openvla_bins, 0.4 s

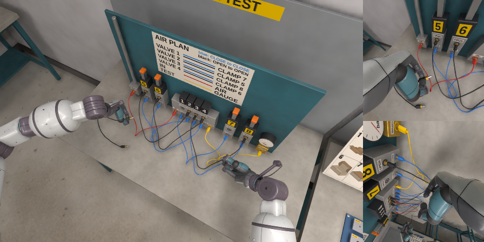R 179 166 1009, -76 -55 35, 5 48 88, 8, tips 24 38 133, 26 78 135, 9 54 93. L -270 -5 1158, 38 61 70, 24 67 -71, 0, tips 25 -46 133, 27 -72 136, 9 -56 79. Base. Camera 1949, -3 -47 -88

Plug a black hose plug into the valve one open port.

128 128 128 128 128 128 17 128 128 128 128 128 128 128 128 128 163 140 118 108 110 86 0 128 128 128 128 128 128 128 128 128 128 128 128
